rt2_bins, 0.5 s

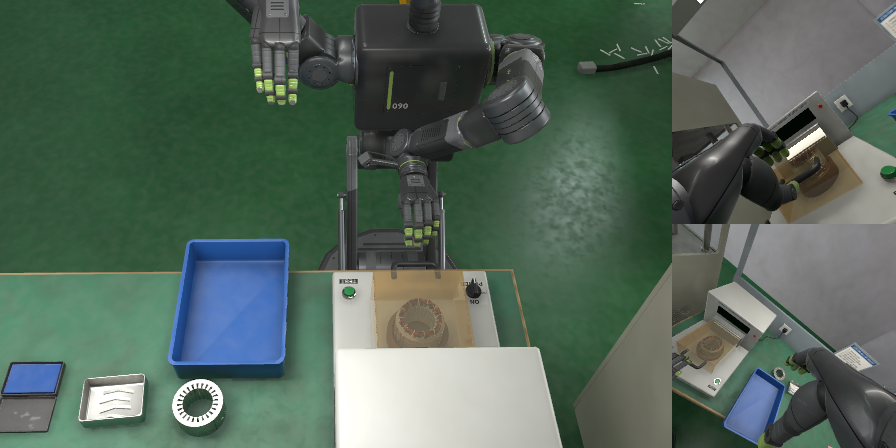R 342 -271 499, 0 0 -100, 100 0 0, 96, tips 15 -12 123, 21 106 124, 4 106 125, -13 107 122, -28 104 102. L 397 -41 120, 74 0 -67, -67 0 -74, 36, tips 15 -21 124, 21 -73 125, 4 -73 125, -12 -73 122, -28 -75 109. Camera 1212 -212 1178, -63 1 -78, 1 100 1

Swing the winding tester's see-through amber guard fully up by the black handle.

0 129 128 128 128 128 128 0 128 128 128 128 128 128 128 128 128 128 128 128 128 128 128 153 129 103 128 128 128 172 128 126 129 128 131 129 128 130 129 128 130 128 128 132 128
